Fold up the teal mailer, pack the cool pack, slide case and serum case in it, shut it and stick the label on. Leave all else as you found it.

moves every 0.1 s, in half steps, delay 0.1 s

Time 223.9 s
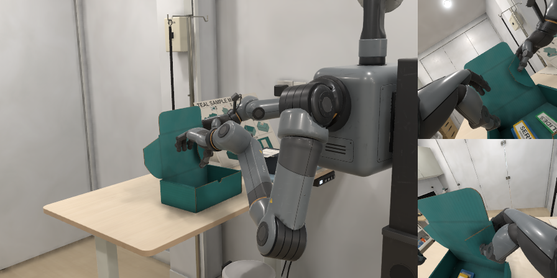C512 R489586641449562440424500565026t517524622i525566624m506566623r485571620e623553647 L485586594472581552560557443053t517491623i526423624m506422624r484420621e533604479

R512494505t501470498i502519500m500519501r499516501 L499498486496504489500t500494500i500504500m500502500r500503500
R512494505t501470496i501516501m500520500r498518500 L496498486498504490500t500501500i500501500m500501500
R510494503t501482498i501514501m500520500r498519500 L493498486498504490500t500498500m500501500
R507492501t500493500i501515500m500519500r498517499 L492500485498504490500t501489498i500505499m500503499
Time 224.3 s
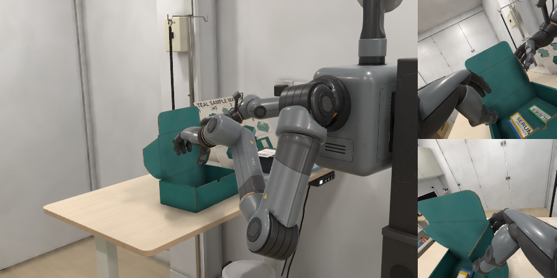C512 R491584642449562440424500565087t517488621i528593625m506590625r483592622e625552647 L485585591482584551562550439044t517485624i526425625m506424624r485424621e530602476

R509494502t500501501i501510499m500513500 L495500485498506490500t500499500i500499500m500501500e484486481
R510494503t500503502i501506499m500507500r500505500 L495498485498506490500t500501500i500499500e464466462
R512492505t500503501r500502500 L490496484499504492500m500499501e423416427
R510492503 L493498484498504490500t500501500e396364409
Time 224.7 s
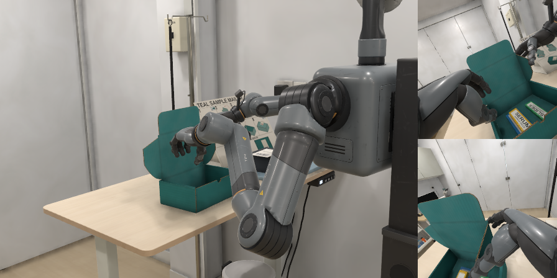C512 R493583643449562440424500565096t517487622i529605624m506606625r482607621e627551648 L484585587490586550563544436040t517482623i526425624m506425624r485424621e520592466

R507494501 L494502482496504489500e415360427
R507494504 L495500485496506489500e449388452
R512492508 L493498486498506487500e472412468
R518484516 L481500479497508479500e483416470
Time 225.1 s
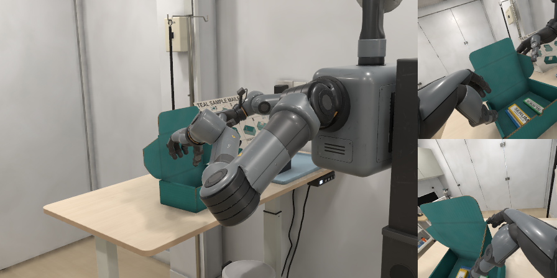C512 R495581643449562440424500565096t517487622i529604624m506607625r482607621e629550648 L482585584499588548563538432041t517482623i526425624m506425625r485424621e507567454

R522478521 L468500467496510471500e491412471
R522474524 L461498462499510467500e494408476
R523474522 L459498462499510467500e493412486
R531482503510500498500 L445500466500508466500e490450502
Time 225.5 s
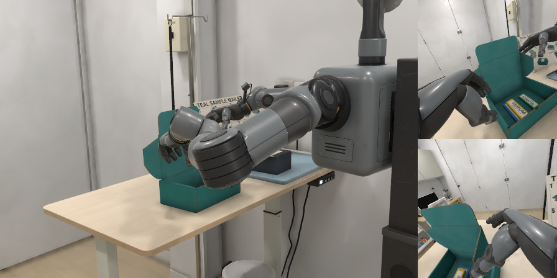C512 R500576648449562440424500565096t517487622i529604624m506607625r482607621e634546649 L476585577522586546564523427041t517482623i526425624m506425625r485424621e505547449

R545492478520502496500 L427500472501504464500e487512515
R551500462522502495500 L421500475503504463500e482552527
R561504444531502495500 L414502490503504466500e467548545
R573506420543502492500 L394496510502502473500
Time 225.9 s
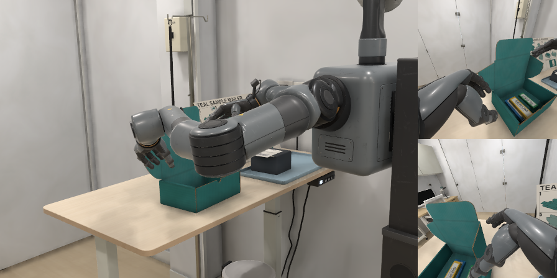C512 R510575643450571451425492565096t517487622i529604624m506607625r482607621e645545649 L461585571546576545565506424041t517482623i526425624m506425625r485424621e500553455

R559514403555506494500e533552486 L392492537501502483500
R522520398562508501500e479588485 L401492560
R474522401563510509500e424596485 L416496581
R429522411559512514500e373588476 L432504595
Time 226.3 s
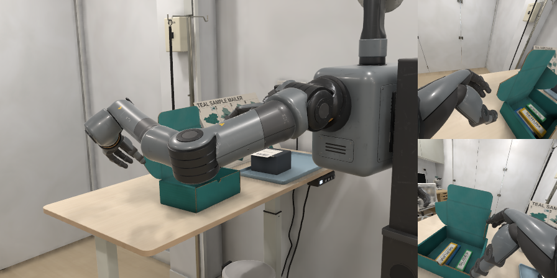C512 R519578624449585489428466561096t517487622i529604624m506607625r482607621e642560645 L440583581555570545563500423041t517482623i526425624m506425625r485424621e487558477

R405528414558512515500e350572464 L469510595499496502500
R401532416557510517500e351550450 L517512582
R409544431550508516500e376536445 L536510554
R420568461536504513500e412528446 L526502522
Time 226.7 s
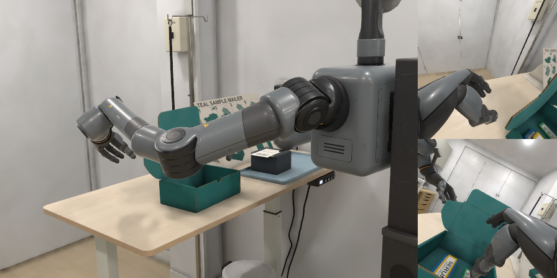C512 R498585608440575529440434545096t517487622i529604624m506607625r482607621e612573635 L437585600555570545564499423041t517482623i526425624m506425625r485424621e484561491

R434584494522502508500e446522459
R449586520e471518473
R461570530e486512483
R473544529
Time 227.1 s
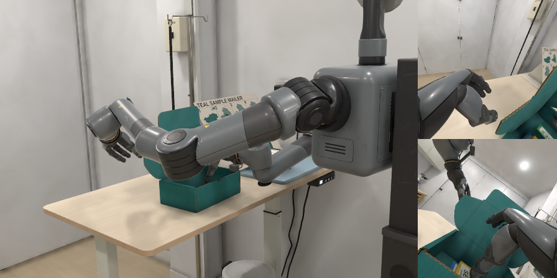C512 R485601608438567541444425536096t517487622i529604624m506607625r482607621e603577628 L438585602554571545564500424041t517482623i526425624m506425625r485424621e484561490

R486526520 L502498501
R496524507
R500526503 L500500500
Rt500495499
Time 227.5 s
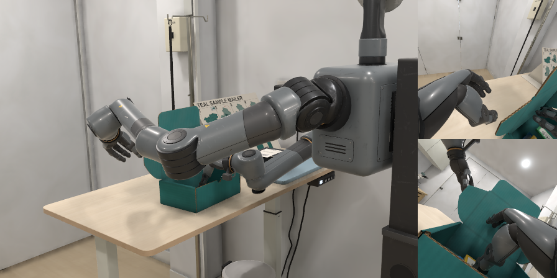C512 R482606610437567540444426536096t517493624i529604624m506607625r482607621e602577627 L439585601554571546564500424041t517482623i526425624m506425625r485424621e484561491

Rt500491497
Rt500488496 L496504502
Rt500485495
R499518504t500484495 L508500494500498500500
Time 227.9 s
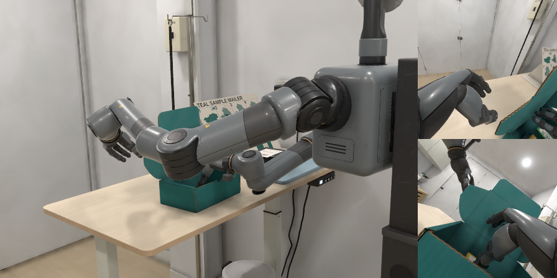C512 R482606610437567540444426537093t517496624i529604624m506607625r482607621e602577627 L439585601554571546564500424041t517482623i526425624m506425625r485424621e484561491

Rt500482494 L532500480500496500500
Rt500481493 L553502472500494500500
Rt500480493 L559502477
Rt501479492 L559504490
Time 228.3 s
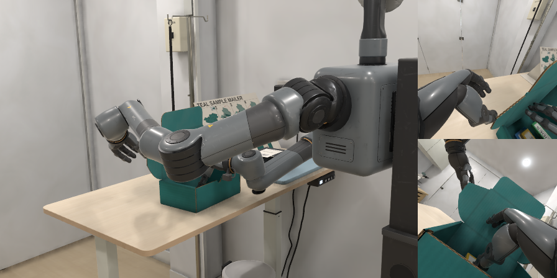C512 R482606610437567540444426537095t517494624i529604624m506606625r482607621e602577627 L447585597552571547567500426041t516482623i526425624m506425625r485424621e487559478

Rt501478491 L559502508t501501501
R500520506t501477491 L554504523501496496500
Rt501476490m500502499r500501500 L542504533506488492500t502502501
Rt501476489 L536506538509480489500t503501500
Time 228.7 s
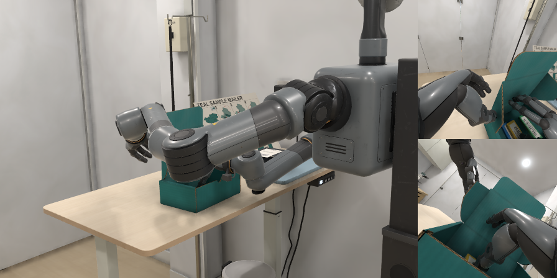C512 R482606610437567540444426536096t517493624i529604624m506606625r482606621e602577627 L459585598552570550569500428041t515482624i526425624m506425625r485424621e489558474

Rt501475489r500501500 L529508543512478489500
R502522504t501474488 L523506538511482491500
Rt501475488 L510504522505490494500
hold
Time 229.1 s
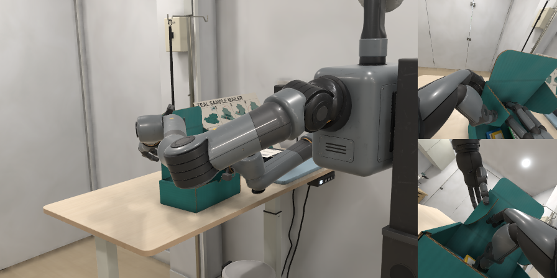C512 R482605610437567540444426537096t518489622i529604624m506608624r482607621e602577627 L465585606549562561578500438041t517483624i526425624m506425625r485424621e490563475

Rm500499500
hold
R499528504t499479489 Li500502500m500503500r500504500
L493502505t499500500i500504500m500506500r501506500
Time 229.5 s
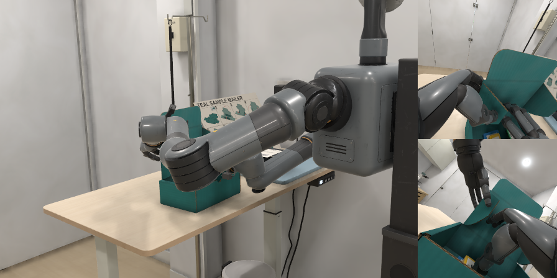C512 R482605610438568539444426537096t518487622i529604624m506607624r482607621e602577627 L465585606549562562579500438041t517483624i526425624m506425625r485425621e490563476

Rt499480490 L492502506i500504500r501506500
L492504506i500504500m500506500r501506500
L492504506t500499500i500504500m500506500r501506500
Rt499481491 L491504508i500504500m500506500r501506499
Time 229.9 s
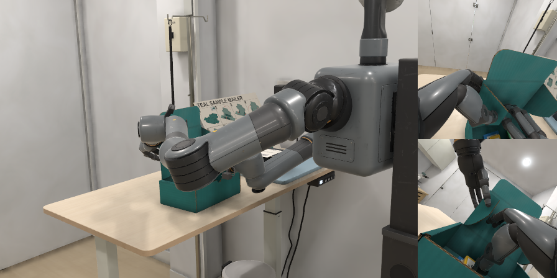C512 R482605610438568539443426537096t517487622i529604624m506607624r482607621e602577627 L464585607549562562579500438036t516484624i526431624m506433625r486433622e490563476

L491504508i500504500m500500499r501506499
L491504508i500504500r500501500
Rt499482491 L491502508i500504500m500498500
Rt499483492 L491502508i500504500r500499500
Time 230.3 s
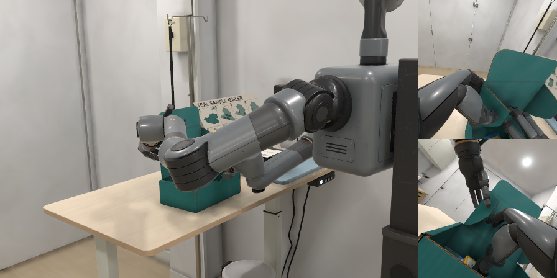C512 R482605610438568539443426537096t517487622i529604624m506607624r482607621e602577627 L463585608549562562578500438034t516485624i525435625m506433624r486436621e489564478

L491504508t501496500i500499500r500501500
Rt500483492 L491504508t501489499i500502499m500502499r500502499
L492504506t501488499i500503499
Rt500484492 L493504505t500491499i500505499m500502499
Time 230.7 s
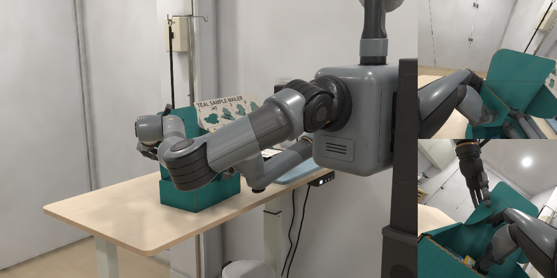C512 R482605610438568539443426537096t517487622i529604624m506607624r482607621e602577627 L462585609549562562579500438028t517479624i525436624m506434624r486437621e489564479

Rt500484493 Li500506499m500502500
Lt501494499i500506499m500503500
R500526506 Lt501492499i500506499
Ri500502499 Lt501490498i499507498m500503499
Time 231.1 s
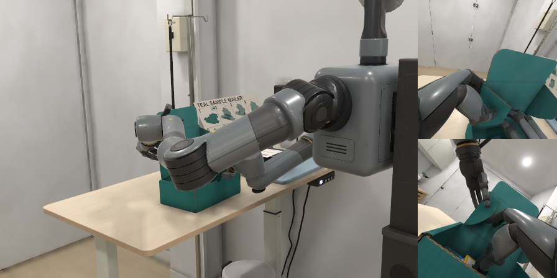C512 R482605610438568539443427537096t517488622i529604624m506607624r482607621e602577627 L462585609549562562579500438023t516477623i525438624m506437624r486437620e489564479

Ri500503499 Lt501489498i499508498m500503500
Rt499484493 Lt501489498i499508498
Ri500505499 Lt502488498i499509498m500503500
Lt502486497i499511497m500504499
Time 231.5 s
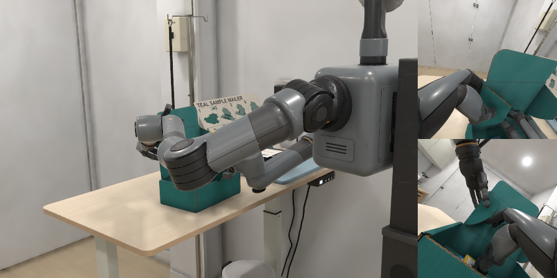C512 R482605610438568539443427538096t518488622i529603624m506607624r482607621e602577627 L462585609549562562579500438020t516475623i525439625m506439624r486437620e489564479

Ri501505498 Lt502485496i499512496m500505498r500501500
Rt498484493i501506498 L496504505t502484496i499513496m500505498
L495506506t502483496
L493506505t503482496i499513496m500505499r500501500
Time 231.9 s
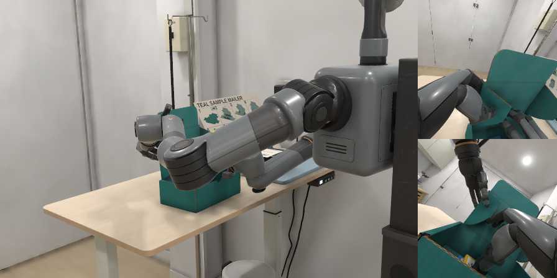C512 R482605610438568539443427538096t518488622i529604624m506607624r482607621e602577627 L462585609549562562579500438017t516475623i525441625m506441624r486438620e489564479

Ri501507498 Lt503480495i499513495
Rt497484493i501507497 Lt503479494m500505498r500501500
Ri501507497 Lt502478494i499514495r500501500
Rt496485493 Li499514495r500502500
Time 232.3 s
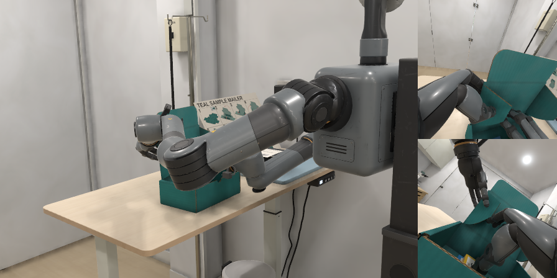C512 R482605610438569539443427539096t519488622i529605624m506607624r482607621e602577627 L462585609549562562579500438016t516474623i525442625m506442624r486439620e489564479

Lt503476493i499515494m500506498
Lt503476493i499516494m500507498r500502500
Rt495485493i501507497 Lt503475492i499517493m500507497r500502499
Rt495484493
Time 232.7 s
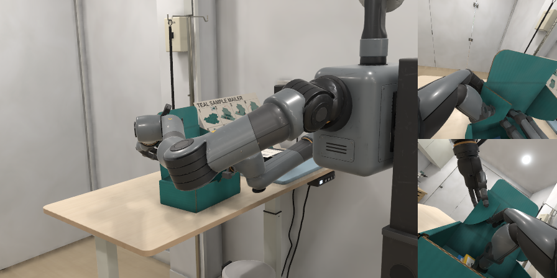C512 R482605611438569539444427539096t519489622i529605624m506607624r482607621e602578627 L462585609549562562579500438012t516472623i524443624m506443624r486442620e489564479

Lt504473491i499517493m500507497r500502500
Rt494484492
Ri501508497 Lt504471489i499518492m500507497r500501500
Rt493484492 Lt504470489r500502499
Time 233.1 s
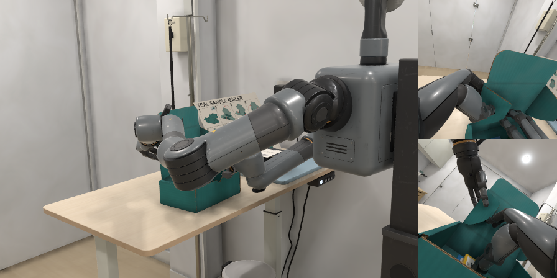C512 R482605611439569539444428540096t519489623i529605624m506607624r482607621e602578627 L462585609549562562579500438011t516471624i524444624m506444623r487443620e489564479

Rt493483492
Ri501509496 Lt504470488i498519492m500508497
Rt492483491i501510496 Lt504467486i498521491m500510496
Rt492482491
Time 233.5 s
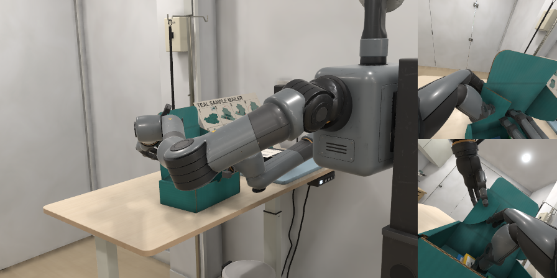C512 R483605611439569538444428541096t519489623i529604624m506607624r482607621e602578627 L462586609549562562579500438005t516468623i524447624m506447623r487445619e489564479

Ri501511496 Lt505467486i498520491m500509497r500501500
Rt491482491 Lt505466485
Ri501512495 Lt505465484i498519490m500508496r500501500
Lt505464483i498519490r500501500
